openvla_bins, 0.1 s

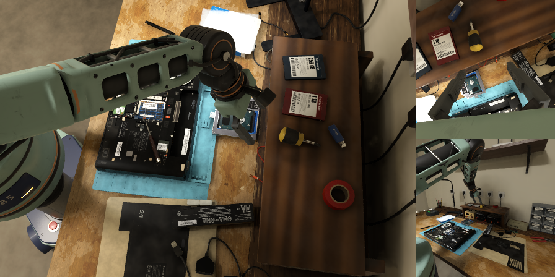R 101 -36 788, 45 48 75, -33 87 -36, 80. Camera 962, -4 -39 -92

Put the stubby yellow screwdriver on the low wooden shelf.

128 128 128 128 128 128 254
